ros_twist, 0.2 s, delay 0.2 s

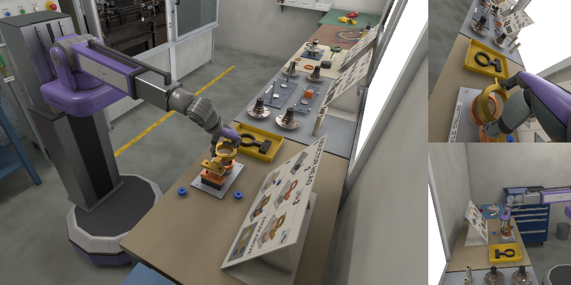R 696 52 971, 4 -5 -100, 50 87 -2, 80, tips 16 1 123, 24 97 121, 7 95 123, -8 29 64, -17 31 56. Camera 1012 -617 1594, -37 69 -62, 86 50 4

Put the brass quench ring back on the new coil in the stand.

twist: {linear: {x: -0.003, y: 0.001, z: -0.022}, angular: {x: 0.00, y: 0.00, z: 0.00}}
gripper: {position: 0.065}
thumb: {thumb_x: 0.000, thumb_y: 0.000, thumb_z: 0.000}
index: {index_x: 0.000, index_y: 0.000, index_z: 0.000}
middle: {middle_x: 0.000, middle_y: 0.000, middle_z: 0.000}
ring: {ring_x: 0.000, ring_y: 0.000, ring_z: 0.000}
little: {little_x: 0.000, little_y: 0.000, little_z: 0.000}
